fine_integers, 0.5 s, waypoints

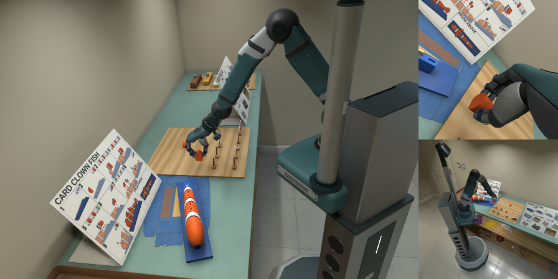R 443 344 941, 9 -9 -99, 64 77 -1, 25, tips 16 26 125, 24 67 126, 6 66 125. Base. Camera -523 738 1637, 77 -36 -52, -47 -88 -9
44342,34407,94083,10201,28474,-741,2539,1579,2571,12456,2366,6666,12574,598,6555,12490,0,0,0

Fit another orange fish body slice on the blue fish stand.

32601,45577,96202,5589,29672,-485,1085,1690,3889,12145,2272,5925,12395,578,6090,12315,5,0,0
